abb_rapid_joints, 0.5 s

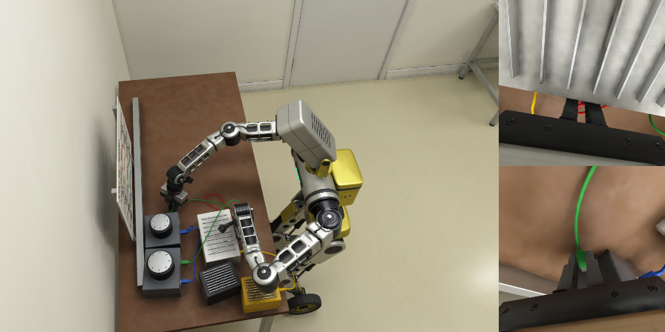R joints 83 13 -97 48 -85 64 -17, 619 -87 44, 17 20 -97, -77 63 0, 14. L joints 80 34 -95 119 -103 85 -89, 345 87 58, 1 0 -100, 8 -100 1, 12. Torso joints 409. Base. Camera 508 894 1704, -13 -57 -81, -99 16 5
T_ROB_R: MoveAbsJ [82.5,13.5,-97.1,47.8,-85.2,64.2,-17.3], vmax, fine, tool0;
T_ROB_R: g_MoveTo 14.0;
T_ROB_L: MoveAbsJ [80.0,34.0,-94.8,119.0,-102.7,84.7,-89.4], vmax, fine, tool0;
T_ROB_L: g_MoveTo 11.8;
Set_torso [408.8];
Set_base [0.0,0.0,0.0];

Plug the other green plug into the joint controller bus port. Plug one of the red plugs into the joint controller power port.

T_ROB_R: MoveAbsJ [82.4,13.2,-97.0,47.2,-85.1,64.3,-17.7], vmax, fine, tool0;
T_ROB_R: g_MoveTo 0.0;
T_ROB_L: MoveAbsJ [80.3,33.8,-94.6,116.5,-102.6,84.6,-91.4], vmax, fine, tool0;
T_ROB_L: g_MoveTo 0.0;
Set_base [0.1,0.1,0.0];
